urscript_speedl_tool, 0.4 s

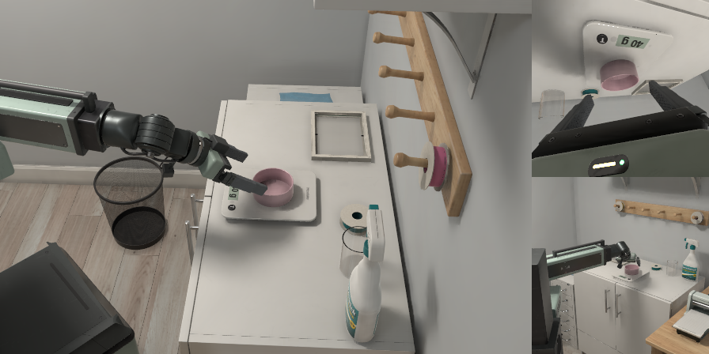R -36 887 980, 71 64 28, -38 1 93, 110. Camera 992, 0 68 74, 100 0 0

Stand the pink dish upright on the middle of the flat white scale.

speedl(in_tool([-0.081, -0.001, -0.070, 0.00, -0.05, 0.00]), a=5)
rq_move(0)
